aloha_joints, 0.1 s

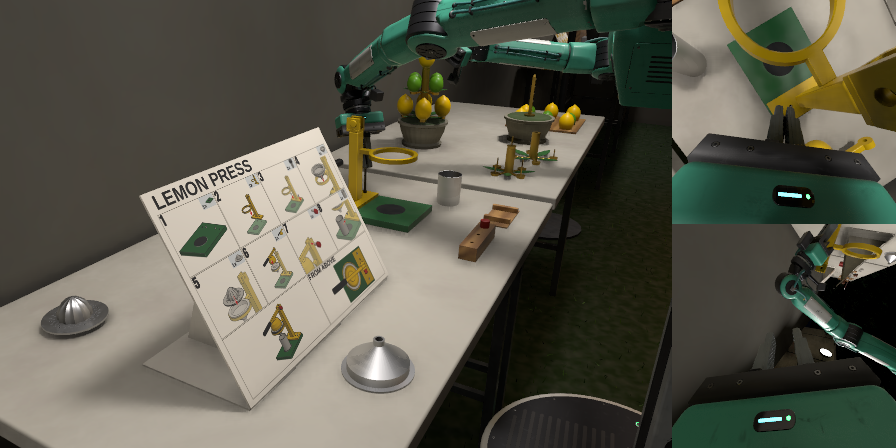R joints 14 60 -15 102 -35 45 75, 593 -314 339, 46 89 -1, -81 42 -41, 26. L joints 80 -14 -123 32 -69 92 -1, 646 -28 102, -30 31 -90, 71 70 0, 5. Torso joints 799. Base. Camera 158 1221 500, 38 -84 -39, -91 -41 0
[1.402, -0.248, -2.145, 0.552, -1.199, 1.599, -0.024, 0.04, 0.239, 1.048, -0.270, 1.781, -0.617, 0.778, 1.306, 0.24, 0.799, 0.000, 0.000, 0.000]

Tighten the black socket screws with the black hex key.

[1.402, -0.243, -2.116, 0.591, -1.287, 1.598, -0.123, 0.00, 0.240, 1.049, -0.271, 1.782, -0.618, 0.777, 1.307, 0.24, 0.799, 0.000, 0.000, 0.000]
